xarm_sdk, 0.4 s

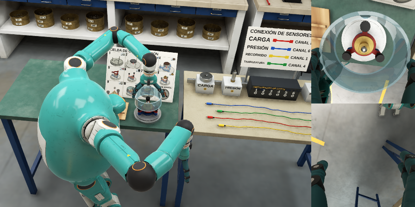R 296 -383 163, 0 0 -100, 0 100 0, 126, tips 0 -75 146, 12 74 147, -12 74 147. L 374 120 150, 0 1 -100, 91 -41 -1, 126, tips 0 85 140, 12 -79 144, -12 -79 144. Base. Camera -189 -1078 1260, 34 67 -66, 91 -42 4
right.set_servo_cartesian([296.4, -382.9, 163.0, 179.9, -0.2, -179.9])
right.set_gripper_position(850)
right.move_thumb(0.0, -74.9, 145.6)
right.move_index(11.5, 73.7, 146.7)
right.move_middle(-11.5, 73.7, 146.7)
left.set_servo_cartesian([374.3, 119.8, 150.3, -179.5, -0.5, 65.5])
left.set_gripper_position(850)
left.move_thumb(0.0, 84.8, 139.8)
left.move_index(11.5, -79.2, 143.9)
left.move_middle(-11.5, -78.6, 143.6)
base.move(0.0, 0.0, 0.0)

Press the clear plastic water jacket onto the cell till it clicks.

right.set_servo_cartesian([296.4, -382.8, 163.0, 179.9, -0.2, -179.9])
right.move_index(11.5, 73.6, 146.8)
right.move_middle(-11.5, 73.6, 146.8)
left.set_servo_cartesian([372.8, 120.0, 141.2, -179.5, -0.5, 65.5])
left.move_thumb(0.0, 68.4, 146.9)
left.move_index(11.5, -64.8, 149.4)
left.move_middle(-11.5, -65.8, 148.1)
